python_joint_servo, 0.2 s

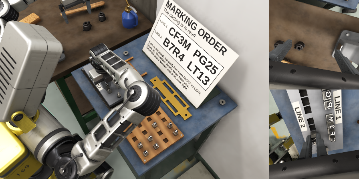R joints 122 14 -111 102 -61 73 2, 374 -5 56, 0 0 -100, 97 -24 0, 12. L joints 121 43 -109 66 -70 102 -82, 518 323 164, 0 0 -100, -97 23 0, 110. Torso joints 356. Base. Camera 52 -487 912, 38 37 -85, 67 -74 -2
right.servo_j([2.133, 0.236, -1.937, 1.787, -1.059, 1.275, 0.037])
right.gripper.move(0.012)
left.servo_j([2.119, 0.743, -1.895, 1.153, -1.229, 1.784, -1.426])
left.gripper.move(0.110)
torso.move(0.356)
base.move(0.000, 0.000, 0.000)

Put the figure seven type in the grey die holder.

right.servo_j([2.123, 0.234, -1.945, 1.793, -1.072, 1.262, 0.043])
right.gripper.move(0.000)
